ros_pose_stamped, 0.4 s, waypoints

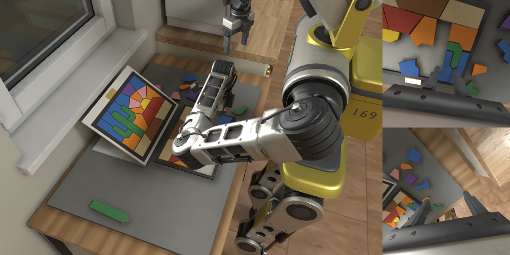R 300 -329 201, 0 0 -100, -50 -87 0, 81. L 287 -89 60, 0 0 -100, -1 -100 0, 32. Base. Camera 132 637 839, 22 -63 -75, -94 -33 0
right_pose: {position: {x: 0.2999, y: -0.3292, z: 0.2009}, orientation: {x: -0.966, y: 0.260, z: 0.002, w: 0.001}}
right_gripper: {position: 0.0810}
left_pose: {position: {x: 0.2866, y: -0.0893, z: 0.0600}, orientation: {x: 1.000, y: -0.003, z: 0.002, w: 0.002}}
left_gripper: {position: 0.0321}
base: {forward: 0.0000, left: 0.0000, turn_left: 0.000}

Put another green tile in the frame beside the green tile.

right_pose: {position: {x: 0.2999, y: -0.3291, z: 0.2012}, orientation: {x: -0.966, y: 0.260, z: 0.002, w: 0.001}}
left_pose: {position: {x: 0.3296, y: 0.0575, z: 0.0786}, orientation: {x: 1.000, y: -0.013, z: 0.002, w: 0.000}}
left_gripper: {position: 0.0361}
base: {forward: -0.0002, left: 0.0000, turn_left: 0.000}
